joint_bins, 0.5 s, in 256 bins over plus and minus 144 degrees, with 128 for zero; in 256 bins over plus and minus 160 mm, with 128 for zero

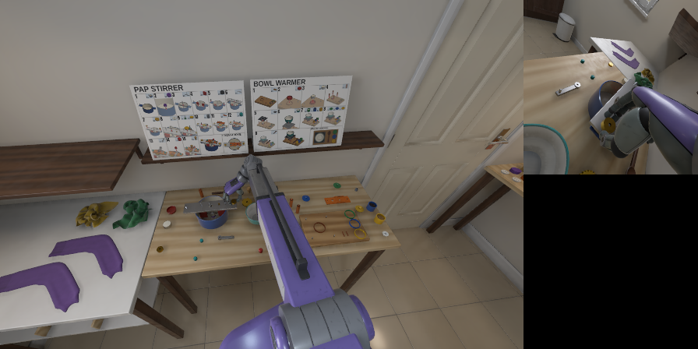R joints 12 81 155 37 -87 -101, 662 -13 111, 0 0 -100, 9 100 0, 24, tips 15 29 121, 24 68 122, 6 68 122, -7 29 65, -18 30 57. Torso joints 708. Base. Camera 31 135 892, 66 -31 -69, -43 -90 0

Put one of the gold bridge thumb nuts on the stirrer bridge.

128 128 129 128 128 128 56 128 131 128 128 123 128 128 129 129 128 129 134 128 129 134 128 128 128 128
